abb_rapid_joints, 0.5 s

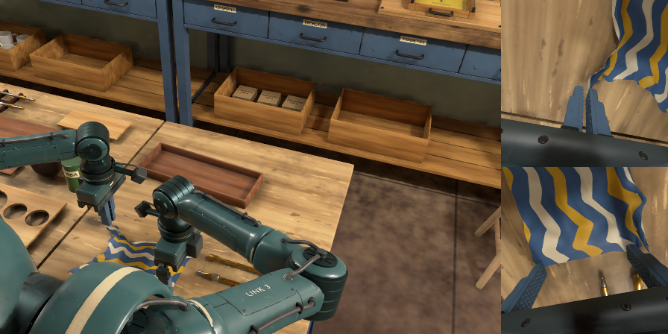R joints 66 32 -86 102 68 -86 -19, 418 -100 13, 0 0 -100, 100 -1 0, 108. L joints 63 26 -74 88 66 -93 -32, 484 106 33, 0 0 -100, -100 -1 0, 6. Torso joints 387. Base. Camera -148 -415 816, 74 23 -63, 33 -94 4
T_ROB_R: MoveAbsJ [65.6,31.7,-85.7,102.0,67.9,-86.0,-19.3], vmax, fine, tool0;
T_ROB_R: g_MoveTo 107.7;
T_ROB_L: MoveAbsJ [63.0,26.2,-73.7,87.8,65.6,-92.5,-31.7], vmax, fine, tool0;
T_ROB_L: g_MoveTo 6.1;
Set_torso [386.8];
Set_base [0.0,0.0,0.0];

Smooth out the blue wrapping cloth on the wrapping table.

T_ROB_R: MoveAbsJ [65.3,31.6,-85.9,101.5,67.9,-85.9,-19.5], vmax, fine, tool0;
T_ROB_R: g_MoveTo 107.8;
T_ROB_L: MoveAbsJ [61.8,25.5,-74.5,86.0,64.4,-90.7,-32.5], vmax, fine, tool0;
T_ROB_L: g_MoveTo 0.0;
Set_base [0.0,-0.2,0.0];
